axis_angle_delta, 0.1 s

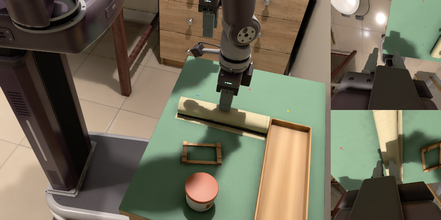R 406 -84 48, 0 -1 -100, -14 -99 1, 18. L 346 134 116, 5 -1 -100, -17 -99 0, 40. Base. Camera 348 -676 651, -11 66 -74, 99 16 0

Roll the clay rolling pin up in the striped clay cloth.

right position: -0.2 -0.7 -0.3; rotation: 0.97 0.04 -0.23 0.3
left position: 0.0 0.0 0.0
base: 0.0 0.0 0.0
